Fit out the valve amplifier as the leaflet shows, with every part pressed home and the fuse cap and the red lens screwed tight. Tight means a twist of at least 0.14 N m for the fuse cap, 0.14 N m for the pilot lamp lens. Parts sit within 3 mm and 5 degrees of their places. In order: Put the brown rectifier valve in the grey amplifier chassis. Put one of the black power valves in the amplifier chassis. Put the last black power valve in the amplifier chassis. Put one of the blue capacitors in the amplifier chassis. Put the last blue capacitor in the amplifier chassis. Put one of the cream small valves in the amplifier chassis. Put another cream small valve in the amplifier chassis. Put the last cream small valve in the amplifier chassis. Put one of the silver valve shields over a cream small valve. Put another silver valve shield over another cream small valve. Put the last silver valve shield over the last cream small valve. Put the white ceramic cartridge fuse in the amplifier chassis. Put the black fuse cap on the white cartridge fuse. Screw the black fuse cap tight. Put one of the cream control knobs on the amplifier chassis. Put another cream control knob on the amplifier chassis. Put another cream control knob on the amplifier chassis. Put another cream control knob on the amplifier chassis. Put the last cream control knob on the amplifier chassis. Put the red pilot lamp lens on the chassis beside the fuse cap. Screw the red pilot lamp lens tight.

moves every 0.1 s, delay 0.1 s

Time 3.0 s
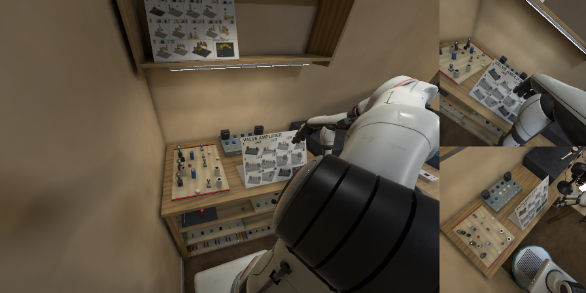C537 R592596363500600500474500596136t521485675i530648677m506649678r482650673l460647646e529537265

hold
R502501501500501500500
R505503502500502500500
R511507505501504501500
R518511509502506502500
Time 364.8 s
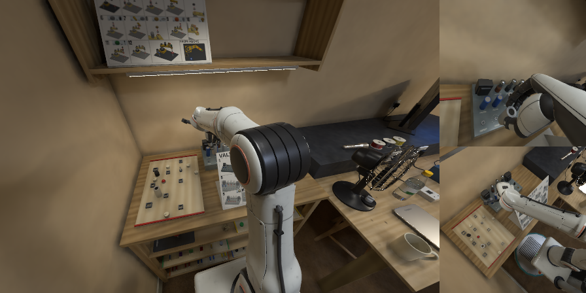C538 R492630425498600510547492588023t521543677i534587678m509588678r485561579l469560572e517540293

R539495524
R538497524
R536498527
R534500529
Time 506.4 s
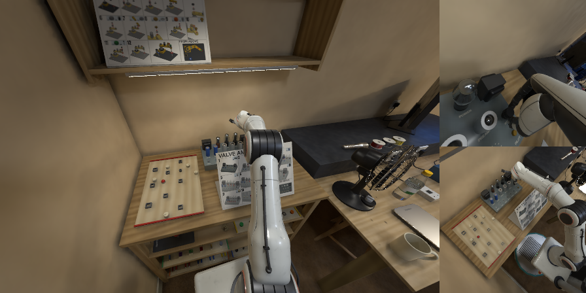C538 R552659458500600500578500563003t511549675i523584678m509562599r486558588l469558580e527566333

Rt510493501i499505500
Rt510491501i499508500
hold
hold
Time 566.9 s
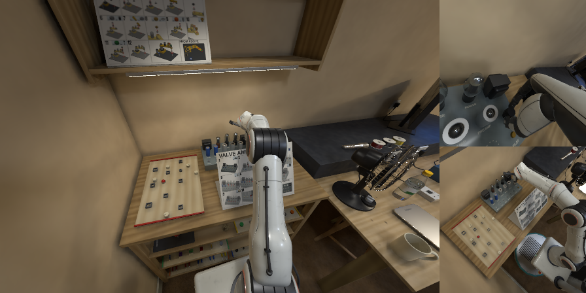C538 R551658458501600500565499576008t521545676i523587678m509562597r486557587l470557578e529563331

R500498499500503500500
R500498499500503500500m500500496r500501496l500501497
R500498499500503500500
R500498499500503500500m500501497r499501497l500501498
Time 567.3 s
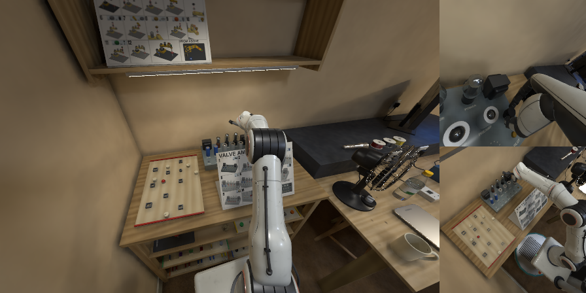C538 R551658458501600500568499573008t520545676i523587678m509562593r486558583l470559575e529564331

R500498499500504500500
R500498499500504500500t506531489m500502498r499502499
R500498499500503500500
R500498499500503500500
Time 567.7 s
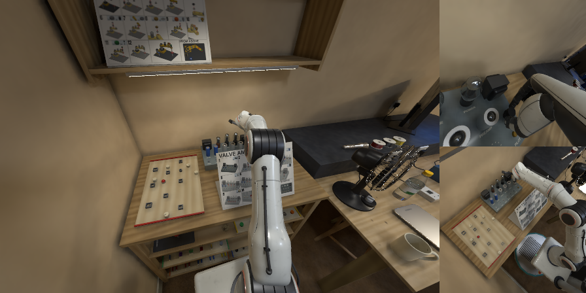C538 R551658458501600500572499569008t520545676i523587678m509563589r486559580l469560573e528564332

R500498499500503500500
R500498499500503500500
hold
hold
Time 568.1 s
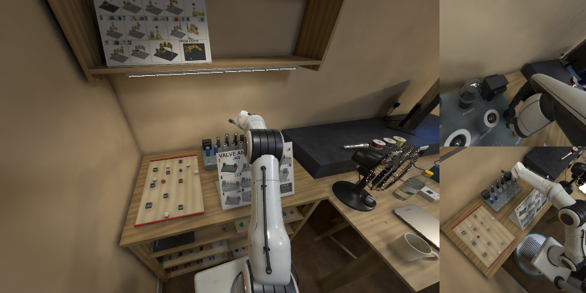C538 R551658458501600500574499567009t519545676i523587678m509564589r485560580l469560573e528565332

Rt508532489r500501499
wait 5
Rt509532488
hold
hold
R500498499500502500500
R501498499500503500500
R500498499500504500500
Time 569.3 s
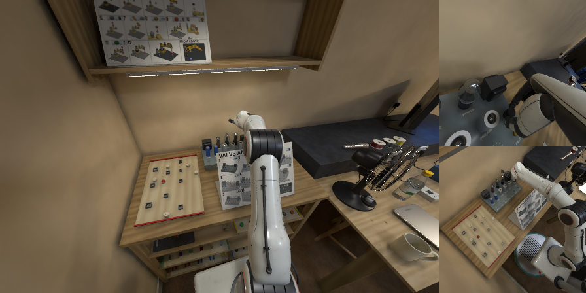C538 R551658458501600500576499565009t519545676i523587678m509564589r486561580l469560572e528565333

R500498498500504500500t510532488
R500498499500503500500
R501498499500503500500
hold
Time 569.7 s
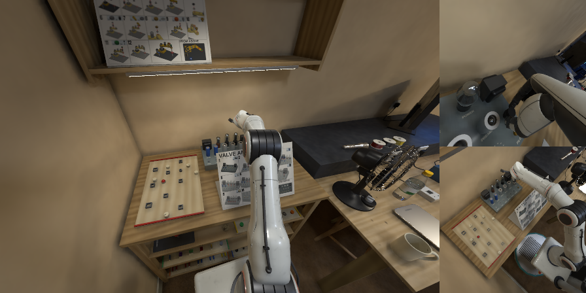C538 R551658458501600500578499562009t519545676i523587678m509564589r486561580l469560572e527566333

hold
R500498499500501500500
Rt512532489i504471489
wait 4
Rt513533488
hold
hold
Rt507519495i501484495
Rt500502500i500498500
Rt500499500i500501500
Rt500499500i500501500
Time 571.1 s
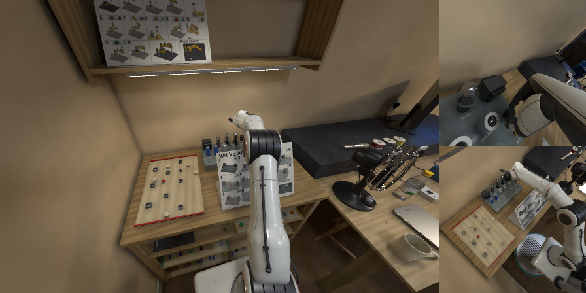C538 R551658458501600500579499561011t518544677i523588678m509564589r486561580l469560572e527566334

Rt501499499i500502499
Rt501498500i500502500
Rt502495500i500506500m500500503r500498503l500499502
Ri499505500m500498510r501495505l501497507
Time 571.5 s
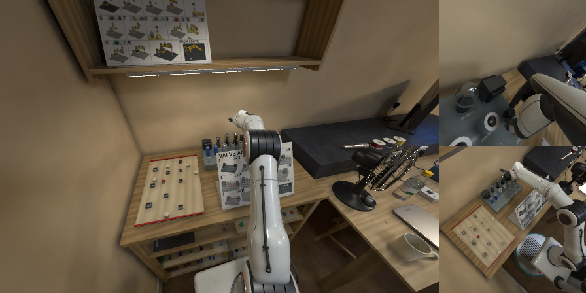C538 R551658458501600500580499561014t519541676i523590678m509564589r486561580l469560572e527566334

Rt502497500m500498512r500498509l500498505
Rt501500500i499501500m500497507r500499506l501498507
Ri499500500m500498505r500500504l501499506
Rm499500503r500500503l501498504
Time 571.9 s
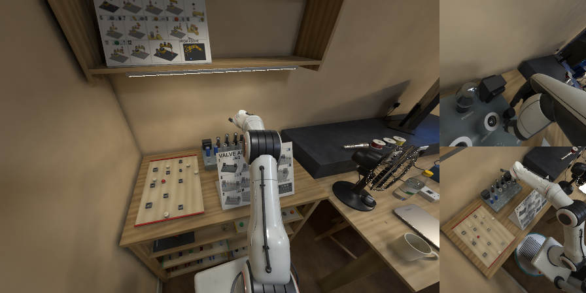C538 R551658458501600500580499561019t521538677i522595678m509561600r486557588l469557579e527566334

Rm499500503r500500503l500500502
Rm500501503r500500503l500500502
Rr500500503
Rm500501502
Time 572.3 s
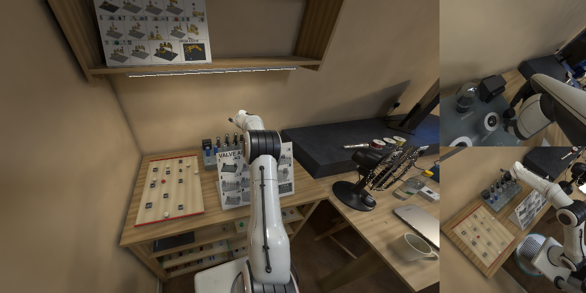C538 R551658458501600500580500561018t521538677i522595678m509560604r486557592l469556584e527566334

hold
R500496498
R500492498m500501501
R499486497
R498481493
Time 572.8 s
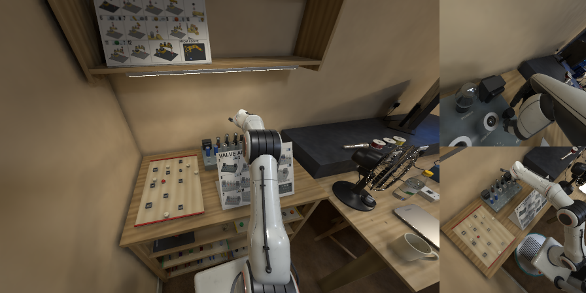C538 R551656458501600500580499561019t521538677i522595678m509561605r486557593l470556585e527566333

R494479485500499501500
R489482473501498501500
R483487466501498501500
R478491467501499501500
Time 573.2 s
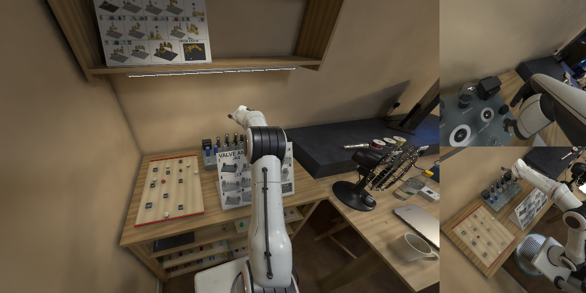C538 R548649452500600501579500562019t521538677i522595678m509562605r486557593l470556585e526558326

R471494472501499501500
R464498477500499501500
R460500482
R459501484499500501500
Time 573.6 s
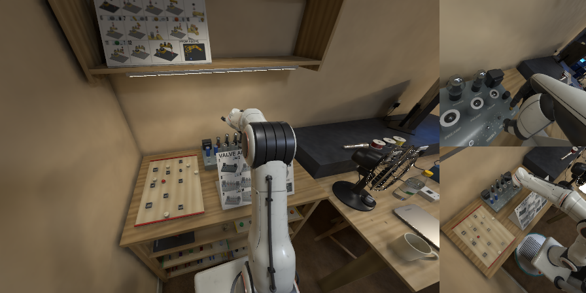C538 R536646440498600504578499563019t521538677i522595678m509562605r486557593l470556585e522550315

R459501484499499501500
R459500483500499501500
R458500483500499501500
R458501483
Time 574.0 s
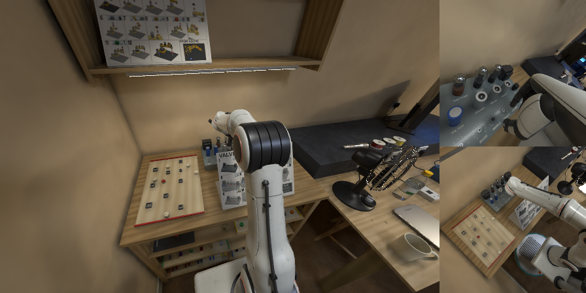C538 R520647432498600504577499564019t521538677i522595678m509562605r486557593l470556585e519547309

R458500484500499501500
R459500484
R460501484
R459501484499499501500
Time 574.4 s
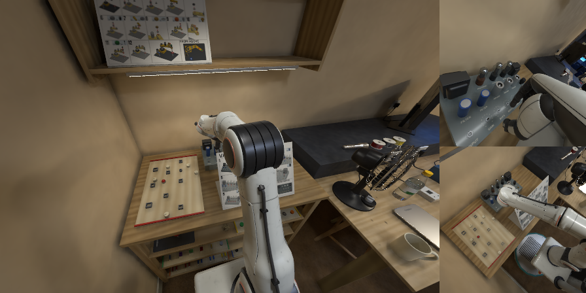C538 R504647426497600505577499564019t521538677i522595678m509562605r486557593l470556585e514546306

R460502484
R459505484500499501500
R461510484
R464515485
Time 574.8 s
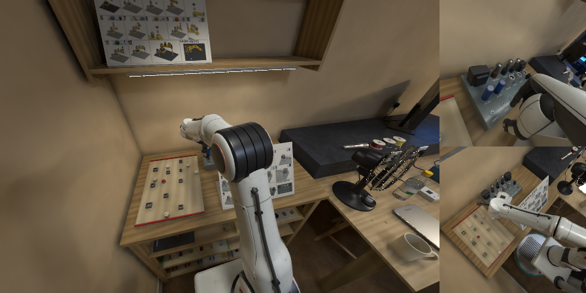C538 R483648419497600505576499565019t521538677i522595678m509562605r486557593l470556585e508547304

R465519486
R465521486
R470520488
R478521490
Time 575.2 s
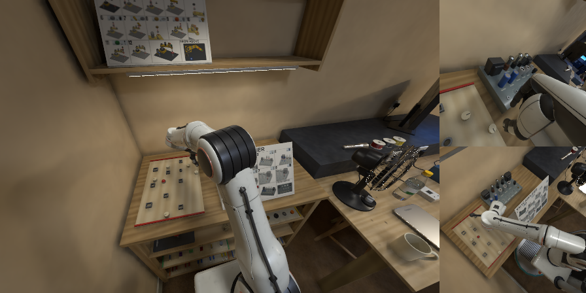C538 R467656413497600505576499565019t521538677i522595678m509562605r486557593l470556585e501550306

R487519494
R495514498
R500508499
hold
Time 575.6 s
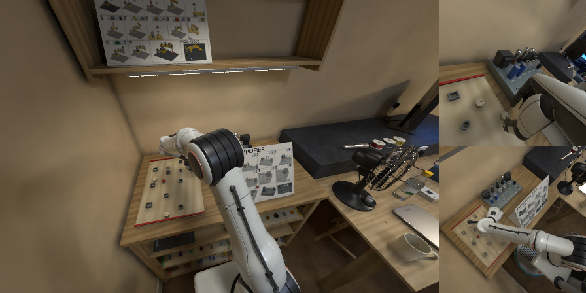C538 R460665410497600505576499565019t521538677i522595678m509562605r486557593l470556585e496553308

hold
R501498500500500501500
hold
hold
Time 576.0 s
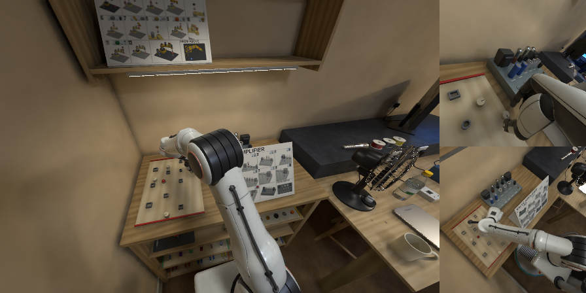C538 R460666410497600505576500565019t521538677i522595678m509562605r486557593l470556585e496553308

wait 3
R502500500
hold
R502500499
hold
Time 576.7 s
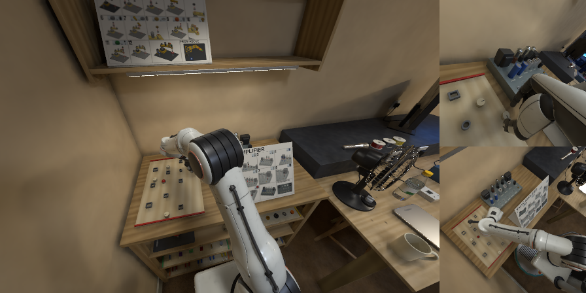C538 R461666411496600505576500565019t521538677i522595678m509562605r486557593l470556585e496553309

hold
R501500500
R502502500
R502504499500499500500
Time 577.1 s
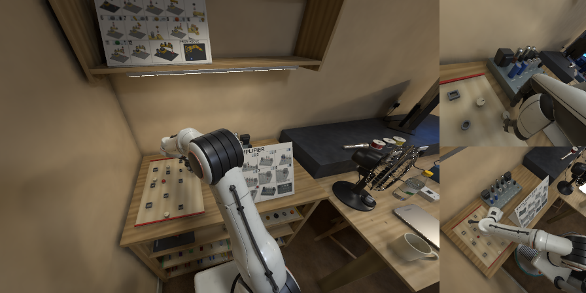C538 R461666411496600505576500565019t521538677i522595678m509562605r486557593l470556585e496553309

R502507499
R501509500501499500500
R501511500
R501510499
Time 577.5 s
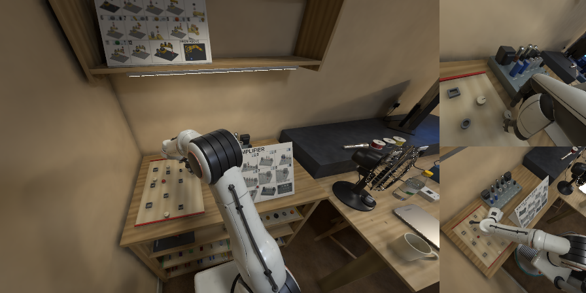C538 R461669411496600505575500566019t521538677i522595678m509562605r486557593l470556585e496554309

R501508500
R501505500
hold
R501500499
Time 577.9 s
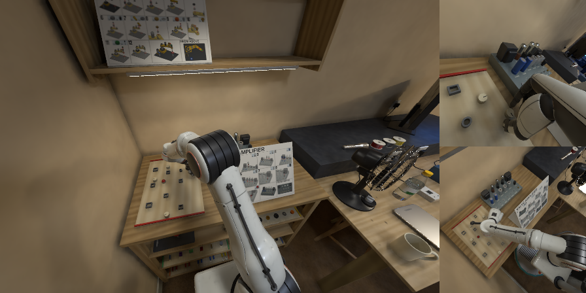C538 R461674411496600505575499566019t521538677i522595678m509562605r486557593l470556585e495555311

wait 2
Rt500505500i500495500
hold
Rt500505500i500495500
Rt500504500i500495500
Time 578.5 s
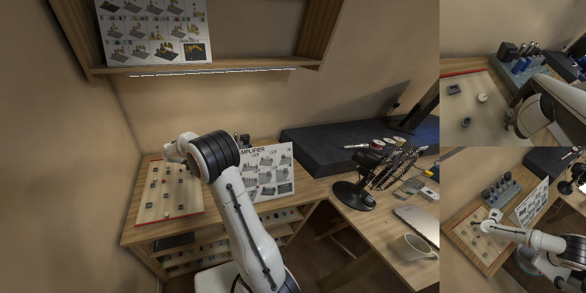C538 R461674411496600505575499566015t521541677i522593678m509562605r486557593l470556585e495555311

Rt500504500i500495500
Rt500504500i500494500
Rt500502499i500497499m500500499l501500499
Rt501503499i501496499m500500496r500501497l501500497
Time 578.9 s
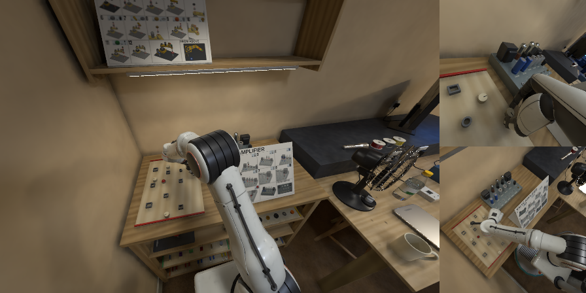C538 R461674411496600505575499566009t521545677i522588679m509562606r486557593l470556585e495555311

Rm500499495r500500496l501500496
Rt500504499m500500495r500500496l500500496
Rm500500496r500501496l500501497
hold
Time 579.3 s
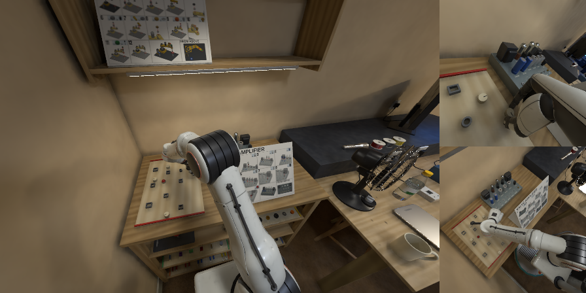C538 R461674411496600505575499566009t522544677i522587679m509562600r486557589l470556581e495555311

hold
Rt501509497i501492497m500500498l500500499
R501497499t501518495i502484494m500500497r499501498l500501498
R501495499t502525492i503477491m500500496r499501496l500501497
R501493499m500500496l501501497
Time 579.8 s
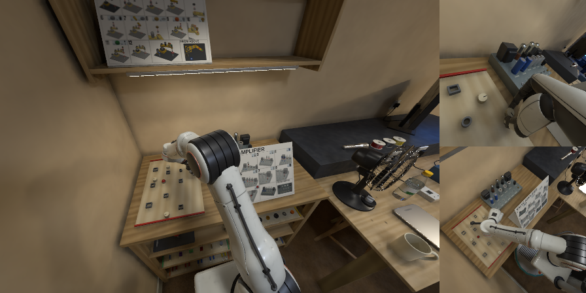C538 R461673411496600505575499566008t521546676i522586678m509562597r486558587l470557578e495555311

R501491500i504477492m500500496r500501496l500501497
R502488500m500500496r500501496l500501497
R504481501t503524492m500501497l500501497
R507474503m500501497r500502498
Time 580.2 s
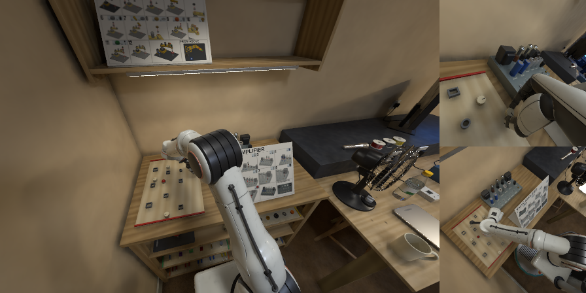C538 R461670411496600505575499566007t521546676i522586678m510562592r486560582l469559574e496554309

R515470507
R524470510
R531475514
R534481517
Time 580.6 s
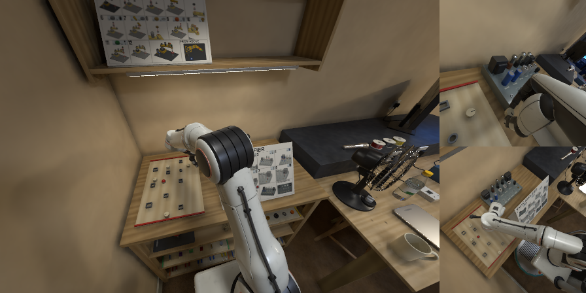C538 R469657414496600505575499566007t521546676i522586678m510563589r486561580l469559573e501550307

R536489520
R537493521500501500500
R537497520
R534500519
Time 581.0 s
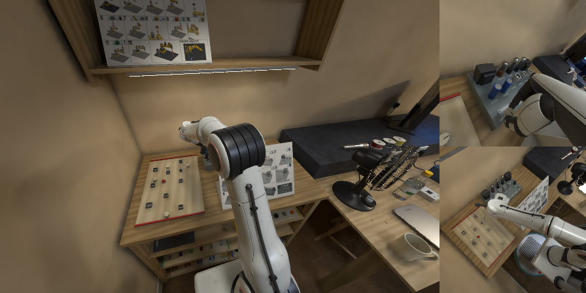C538 R484653423496600504575500566007t521546676i522586678m510563589r486561580l469559573e507549308

R526507517
R517513514501500500500
R508513507
R504510502
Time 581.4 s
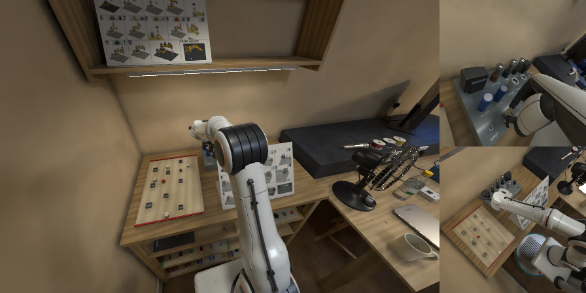C538 R494657430495600504575501566007t521546676i522586678m510563589r486561580l469559573e509551312

R501504499
hold
hold
R500499499
